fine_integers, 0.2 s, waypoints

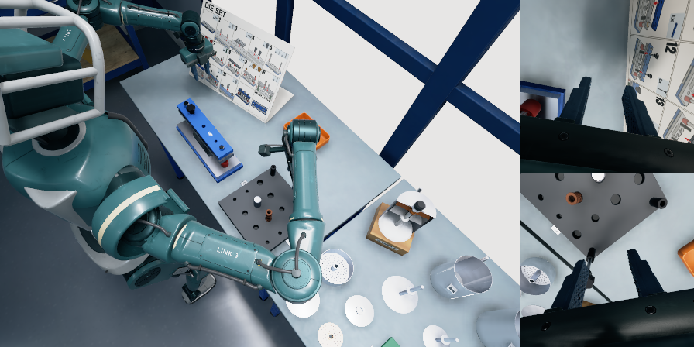R 417 -307 1053, 1 1 -100, 55 84 1, 50. L 520 264 969, 0 0 -100, 99 -11 0, 40. Base. Camera 74 -529 1808, 33 34 -88, 73 -68 1
41712,-30719,105320,8944,30029,150,4957,52044,26386,96854,23436,20912,53,3972,0,0,0

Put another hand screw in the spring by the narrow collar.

42225,-35855,105020,6687,30580,-24,4957,52052,26406,96846,23438,20915,58,3972,-12,-13,4
